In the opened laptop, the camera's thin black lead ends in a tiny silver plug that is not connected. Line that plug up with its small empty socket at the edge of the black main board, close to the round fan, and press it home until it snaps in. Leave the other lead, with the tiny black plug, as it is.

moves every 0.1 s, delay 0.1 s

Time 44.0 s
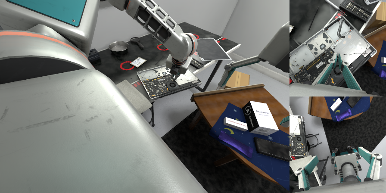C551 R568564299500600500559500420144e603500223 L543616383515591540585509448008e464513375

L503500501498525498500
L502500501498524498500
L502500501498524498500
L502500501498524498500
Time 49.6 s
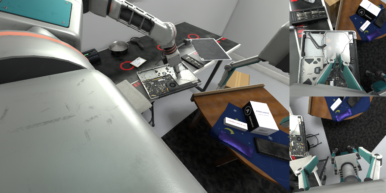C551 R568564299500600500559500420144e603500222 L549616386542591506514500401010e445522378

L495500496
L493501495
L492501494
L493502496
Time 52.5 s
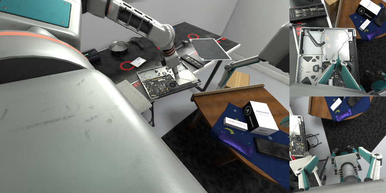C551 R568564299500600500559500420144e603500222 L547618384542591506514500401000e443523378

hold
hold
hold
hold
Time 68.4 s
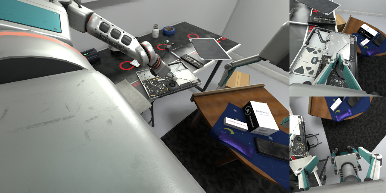C551 R567564299500600500559500420144e603500222 L542617382565572525536500407010e425532375

L499501501
L499500502
L498500503
hold
L499500503
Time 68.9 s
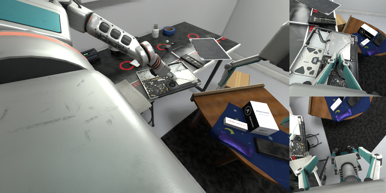C551 R567564299500600500559500420144e602500222 L542617383565572525536500407010e425532375

L499500503
L499500503
L499500503
L499500502
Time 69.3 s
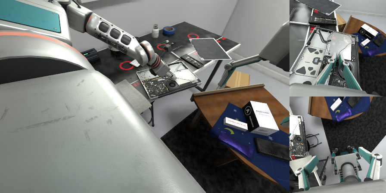C551 R567564299500600500559500420144e602500222 L541617384565572525536500407010e424532375

L499501502
L499501501
hold
hold
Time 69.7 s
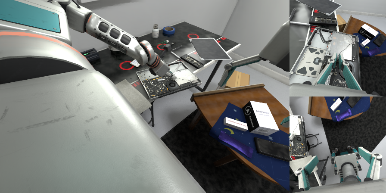C551 R567564299500600500559500420144e602500222 L541617384565572525536500407010e424532375

hold
hold
hold
hold
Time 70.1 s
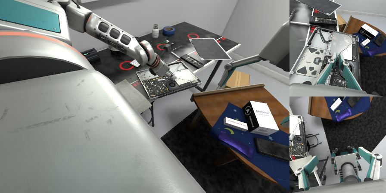C551 R567564299500600500559500420144e602500222 L541617384565572525536500407010e424532375

hold
hold
hold
hold
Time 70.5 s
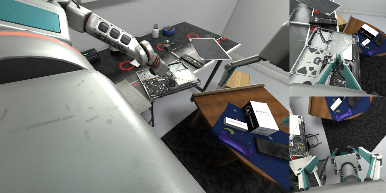C551 R567564299500600500559500420144e602500222 L541617384565572525536500407010e424532375

hold
hold
hold
L500501499500500501497
hold
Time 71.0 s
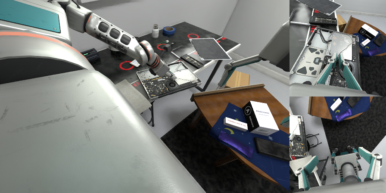C551 R567564299500600500559500420144e603500222 L541617384565572525536500407010e424532375

hold
hold
hold
hold
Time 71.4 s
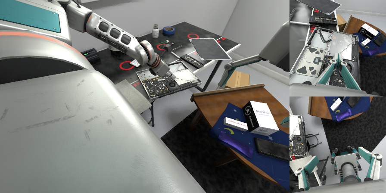C551 R567564299500600500559500420144e603500222 L541617384564572525536500407000e424532375

hold
hold
hold
hold
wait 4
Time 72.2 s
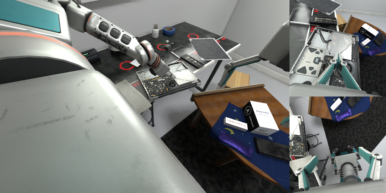C551 R567564299500600500559500420144e603500222 L541617384564572525536500407000e424532375

hold
hold
hold
hold
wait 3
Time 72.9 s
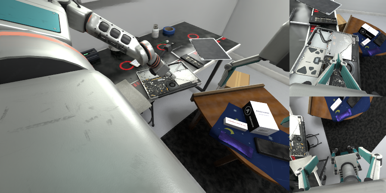C551 R567564299500600500559500420144e603500222 L541617384564572525536500407000e424532375

hold
hold
hold
hold
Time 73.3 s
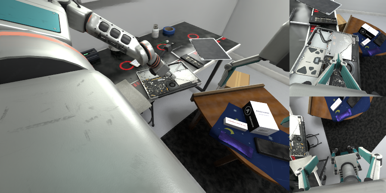C551 R567564299500600500559500420144e603500222 L541617384564572525536500407000e424532375

hold
hold
hold
hold
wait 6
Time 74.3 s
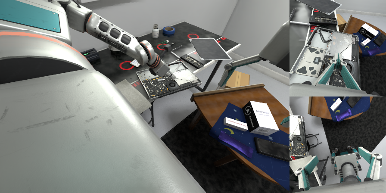C551 R567564299500600500559500420144e603500222 L541617384564572525536500407000e424532375

hold
hold
hold
hold
hold
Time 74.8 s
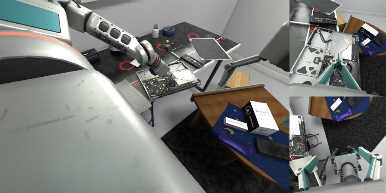C551 R567564299500600500559500420144e603500222 L541617384564572525536500407000e424532375

hold
hold
hold
hold
hold
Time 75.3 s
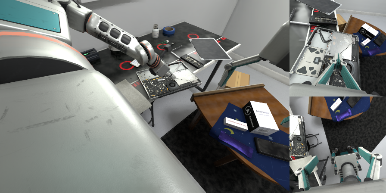C551 R567564299500600500559500420144e603500222 L541617384564572525536500407000e424532375

hold
hold
hold
hold
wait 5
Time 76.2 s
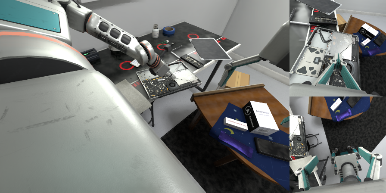C551 R567564299500600500559500420144e603500222 L541617384564572525536500407000e424532375

hold
L500500500
L500499500
L500498500
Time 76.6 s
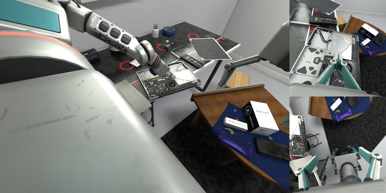C551 R567564299500600500559500420144e603500222 L541617384564572525536500407000e424532375

L501497500
L503496501
L505497502
L506498503
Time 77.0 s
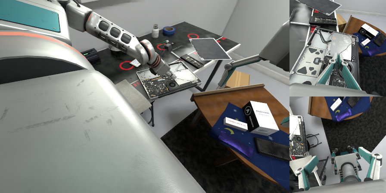C551 R567563299500600500559500420144e602500222 L541616384564572525536500407003e424531375

L506500503
L506500502
L504501501
hold
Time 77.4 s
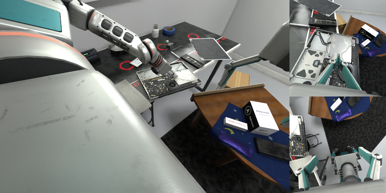C551 R567563299500600500559500420144e602500222 L544616385564572525536500407003e427530376

hold
hold
hold
hold
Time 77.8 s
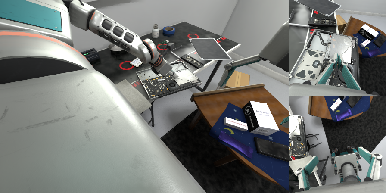C551 R567563299500600500559500420144e602500222 L544616385564572525536500407003e427530376

L500500500
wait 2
L499500500500503500506
L497500499500505500500
L495499499500507500500
L495499499500508500500e488502496
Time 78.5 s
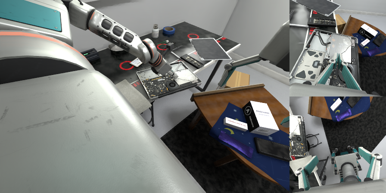C551 R567564299500600500559500420144e602500222 L543616385565572524534501406008e426530376

L495499498500508500500e491500497
L496499498500507500500e491500497
L497501498499505500500e496499499
L499502500
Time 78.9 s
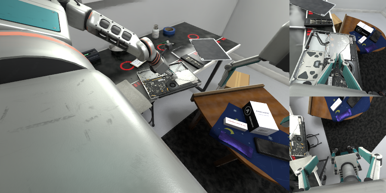C551 R568564299500600500559500420144e603500223 L542617385567572518525501403009e424531375

hold
L500502500
hold
L499503500
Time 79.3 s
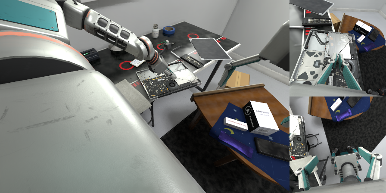C551 R567563299500600500559500420144e602499222 L541616384567572516523500403008e422530374

hold
L500502500
hold
hold
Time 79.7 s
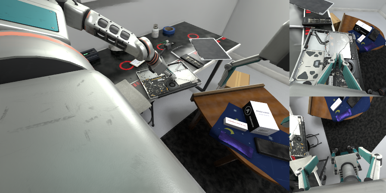C551 R567563299500600500559500420144e602500222 L541617384567572516523500403008e422530374

hold
hold
hold
hold
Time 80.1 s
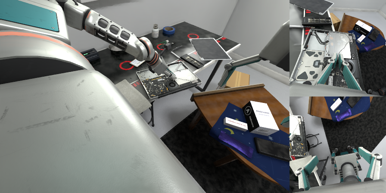C551 R567563299500600500559500420144e602500222 L541617384567572516523500403008e423530374

hold
hold
hold
hold
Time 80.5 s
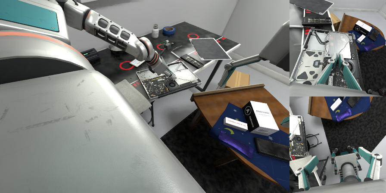C551 R567563299500600500559500420144e602500222 L541617384567572516523500403008e423530374

hold
hold
L500501501500499500500
L500501501501498500500
